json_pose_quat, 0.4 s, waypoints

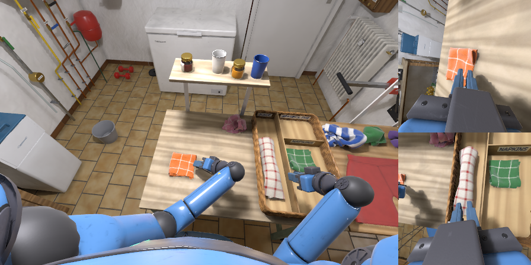R 388 -328 185, 50 18 -85, 27 -96 -5, 13. L 460 51 55, 36 68 -63, 0 -68 -73, 10. Base. Head 6 54. Camera 103 7 817, 58 6 -81, 10 -99 0
{"right": {"position": [0.388, -0.328, 0.185], "rotation": [0.059, -0.954, -0.123, -0.268], "gripper": 0.013}, "left": {"position": [0.460, 0.051, 0.055], "rotation": [0.393, -0.901, 0.074, -0.170], "gripper": 0.010}, "base": [0.000, 0.000, 0.000], "head": [0.100, 0.946]}

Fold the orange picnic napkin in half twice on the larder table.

{"left": {"position": [0.467, 0.101, 0.058], "rotation": [0.197, -0.973, 0.027, -0.121], "gripper": 0.007}}
